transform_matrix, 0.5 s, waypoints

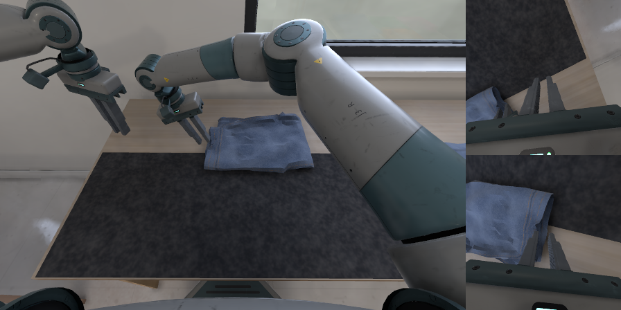R 594 108 58, 0 -36 -93, 0 93 -36, 22. L 528 319 171, 0 0 -100, 35 94 0, 16. Base. Head 0 52. Camera 131 4 555, 62 0 -79, 0 -100 0
right matrix: -1.000 0.001 0.005 0.594 -0.001 0.932 -0.364 0.108 -0.004 -0.364 -0.932 0.058; gripper: 0.022
left matrix: -0.938 0.346 0.001 0.528 0.346 0.938 -0.001 0.319 -0.002 -0.001 -1.000 0.171; gripper: 0.016
base: 0.000 0.000 0.000
head: 0.002 0.900

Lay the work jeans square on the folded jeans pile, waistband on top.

right matrix: -0.995 0.096 -0.011 0.581 0.097 0.984 -0.147 0.075 -0.003 -0.148 -0.989 0.137
left matrix: -0.938 0.346 0.001 0.528 0.346 0.938 0.001 0.319 -0.001 0.001 -1.000 0.171
base: 0.000 0.000 0.001
